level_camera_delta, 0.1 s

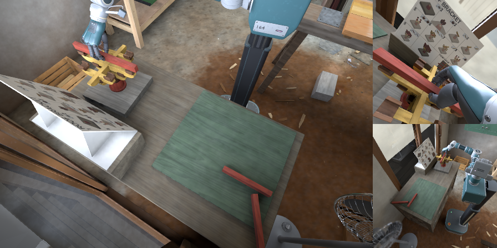R -359 621 667, -4 100 0, -46 -2 -89, 15, tips 15 32 124, 24 62 125, 6 62 125, -10 43 56, -22 41 51. Base. Camera 1707, 0 88 47, 100 0 0

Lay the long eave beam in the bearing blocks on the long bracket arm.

R500503501500500500485t502514496i499493498m500493498r500500500l501499501 B500500500
